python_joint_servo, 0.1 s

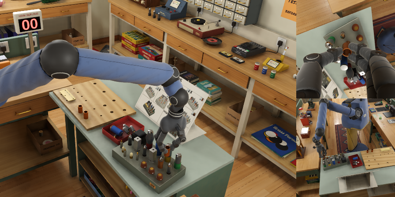R joints 32 134 -74 82 -60 44 -53, 91 -1044 189, 5 6 -100, -32 95 4, 12, tips 0 -18 176, 15 16 178, -15 17 178. Torso joints 606. Base. Camera -1025 -982 1127, 85 3 -53, 8 -99 6
arm.servo_j([0.555, 2.330, -1.300, 1.435, -1.051, 0.776, -0.920])
arm.gripper.move(0.012)
arm.move_thumb(0.000, -0.018, 0.176)
arm.move_index(0.015, 0.016, 0.178)
arm.move_middle(-0.015, 0.017, 0.178)
torso.move(0.606)
base.move(0.000, 0.000, 0.000)

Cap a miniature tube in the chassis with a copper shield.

arm.servo_j([0.558, 2.308, -1.333, 1.397, -1.032, 0.771, -0.939])
arm.gripper.move(0.000)
arm.move_thumb(0.000, -0.008, 0.172)
arm.move_index(0.015, 0.008, 0.175)
arm.move_middle(-0.015, 0.009, 0.175)
